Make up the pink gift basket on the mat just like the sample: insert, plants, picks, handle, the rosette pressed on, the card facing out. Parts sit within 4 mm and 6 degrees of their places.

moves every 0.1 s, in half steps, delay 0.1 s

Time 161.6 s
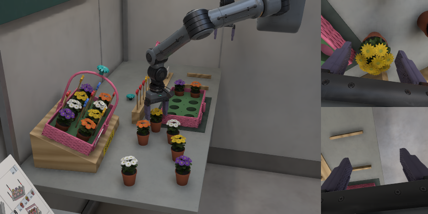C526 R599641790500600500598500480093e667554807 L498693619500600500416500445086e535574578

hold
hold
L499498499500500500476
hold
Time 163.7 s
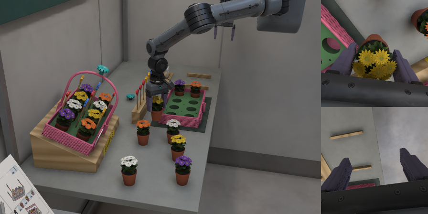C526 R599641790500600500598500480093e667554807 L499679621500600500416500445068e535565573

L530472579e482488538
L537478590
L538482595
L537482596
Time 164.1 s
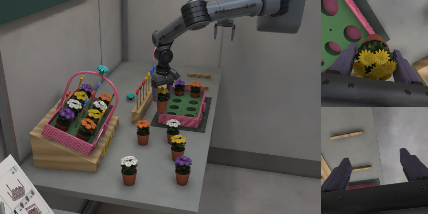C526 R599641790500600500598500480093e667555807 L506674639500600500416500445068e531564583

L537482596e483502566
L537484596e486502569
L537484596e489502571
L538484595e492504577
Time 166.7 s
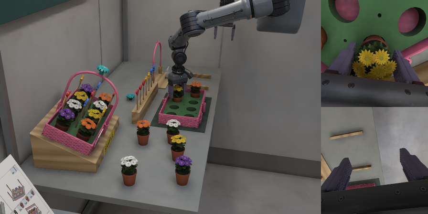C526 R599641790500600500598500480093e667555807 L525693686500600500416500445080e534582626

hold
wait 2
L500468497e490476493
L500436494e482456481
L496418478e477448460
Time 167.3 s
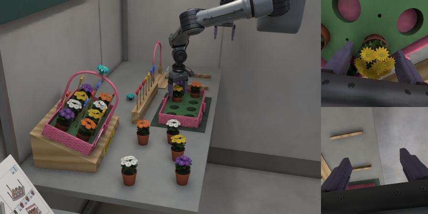C526 R599641790500600500598500480093e667554807 L525686686500600500416500446080e532577624

L498420455e478448442
L497438429
L496462412
L497486402
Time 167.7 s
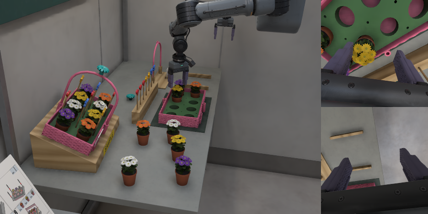C526 R599641790500600500598500480093e667554807 L524672672499600500416500445080e528568607

L498500398499500499506
L498506398e511490407
L497506400e516486412
L495506398e521486411
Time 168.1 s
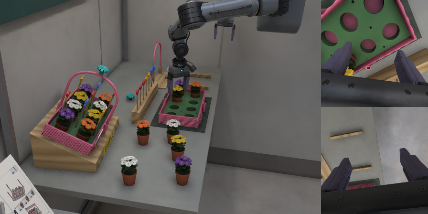C526 R599641790500600500598500480093e667555807 L524673649500600500416500446086e530566586

L495508398e527490414
L498508398e533488414
L497506400e537488418
L495506398e543492420
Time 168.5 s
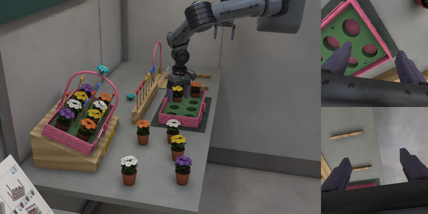C526 R599641790500600500598500480093e667555807 L523674627500600500416500446086e537563567

L497508400e547490421
L498508398e549488428
L497506400500500500500e551490435
L496506401e552490440
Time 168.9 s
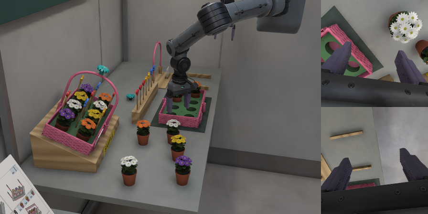C526 R599641790500600500598500480093e667555807 L522676604500600500416500446086e548561551

L496508404e554496444
L498506419e552504452
L499504439
L498502466
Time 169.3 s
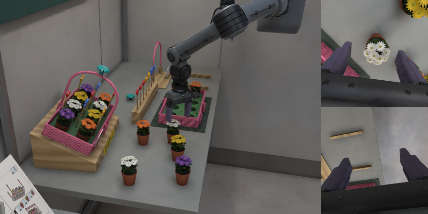C526 R599641790500600500598500480093e667554807 L521677586500600500416500446086e558561542

hold
hold
hold
L489520517
L479540532
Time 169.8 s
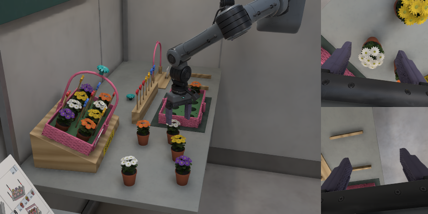C526 R599641790500600500598500480093e667554807 L521677585500600500416500445086e557562542

L479556535
L486562525
L494558513
L497548506
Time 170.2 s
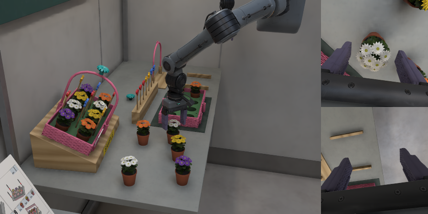C526 R599641790500600500598500480093e667554807 L517690592500600500416500446086e550569551

L500528500
hold
hold
L499498499500500500476
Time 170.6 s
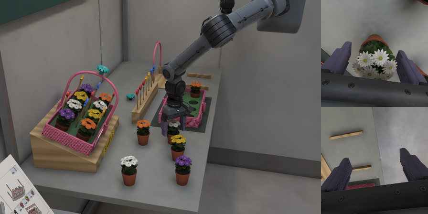C526 R599641790500600500598500480093e667554807 L517695592500600500416500446086e549571552

hold
L500500500
hold
hold
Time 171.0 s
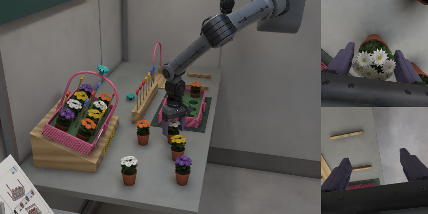C526 R599641790500600500598500480093e667554807 L517695592500600500416500446068e549571552

hold
L500496500
L500476500
L499452501e508470483
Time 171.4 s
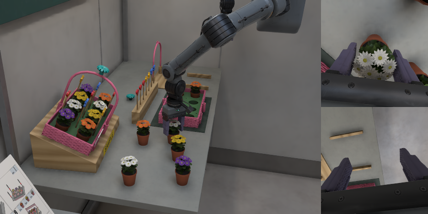C526 R599641791500600500598500480093e667554807 L517693592500600500416500446068e550570551

L499432499e512464478
L500430500e515466478
L500456500e509478487
L500486500e503494497
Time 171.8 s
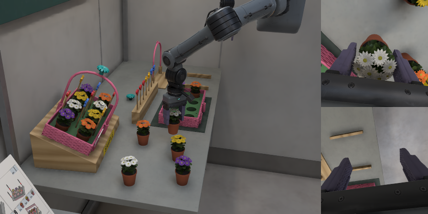C526 R599641790500600500598500480093e667554807 L517680592500600500416500446068e553564547

Le501500499
hold
hold
L508494529
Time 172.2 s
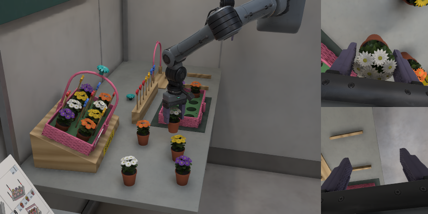C526 R599641790500600500598500480093e667554807 L517680592500600500416500446068e553564547

L520490561
L528488585e468504535
L530486592e462500541
L531482593
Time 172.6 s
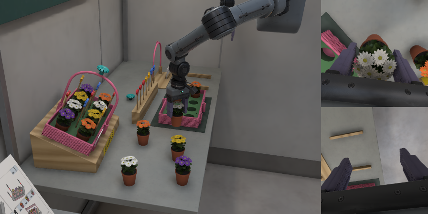C526 R599641790500600500598500480093e667554807 L522677608500600500416500446068e546564554

L533484595
L533484598
L531484596e459508568
L533484595e461504573
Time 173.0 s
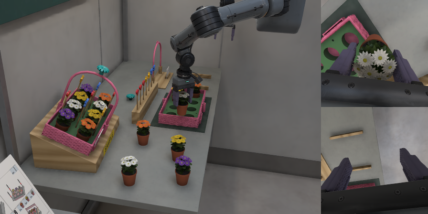C526 R599641790500600500598500480093e667555807 L530674630500600500416500446068e538567567

L533484595e464506578
L531484596e468510582
L531484596e473510586
L531484596e477508590
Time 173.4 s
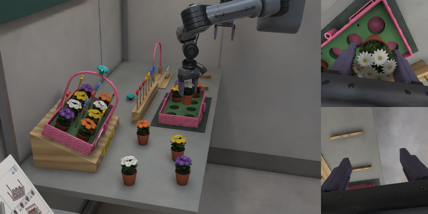C526 R599641790500600500598500480093e667555807 L537670651500600500416500446068e531568585

L531486596e483508593
L533494595e489508595
L531506593
L526532581
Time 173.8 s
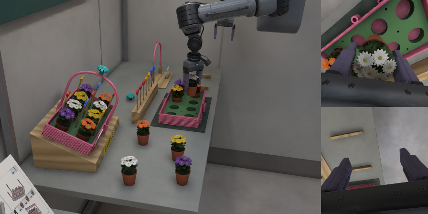C526 R599641790500600500598500480093e667555807 L544669672500600500416500446068e528571607

L523554564
L514562538
L505556515
L499532501
